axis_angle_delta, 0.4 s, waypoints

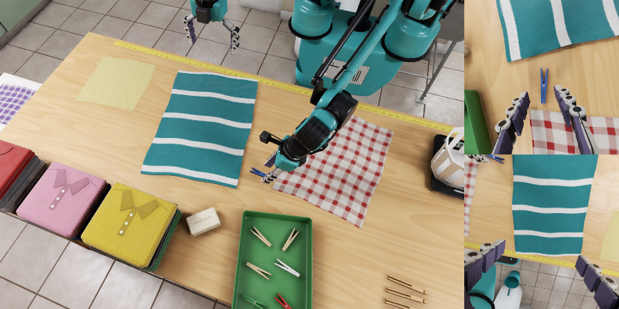R 471 -395 277, 0 0 -100, 0 -100 0, 116. L 684 -144 47, 4 -34 -94, -99 -11 0, 46. Camera 1113 -75 905, -45 -20 -87, -35 93 -3

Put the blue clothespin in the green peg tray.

right position: 0.0 0.0 0.0; rotation: -0.68 -0.73 0.02 0.1
left position: -0.3 -0.6 -1.7; rotation: 0.14 0.14 0.98 0.5
